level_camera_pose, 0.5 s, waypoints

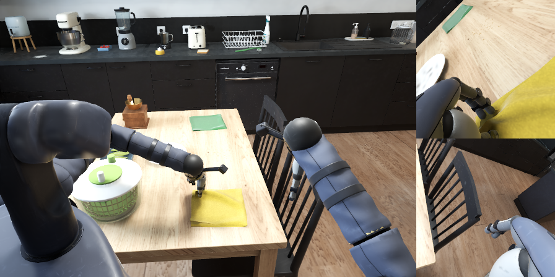R 242 465 576, 0 100 0, 66 0 75, 96, tips 15 -12 123, 24 105 124, 6 106 125, -10 40 66, -21 39 60. L -40 714 854, 0 100 1, -4 1 -100, 23, tips 15 -28 125, 24 -65 126, 6 -66 126, -10 -41 63, -22 -40 55. Camera 1488, -1 49 87, 100 1 0
R560616394500600500566500575096t500500500i500500500m500500500r500500500l500500500 L490678463500600501496501400023t500500500i500500500m500500500r500500500l500500500

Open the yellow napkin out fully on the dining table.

Rm499500500 L490678463500600501495501400035t500506500i499493499m500495500r500500503l500500503
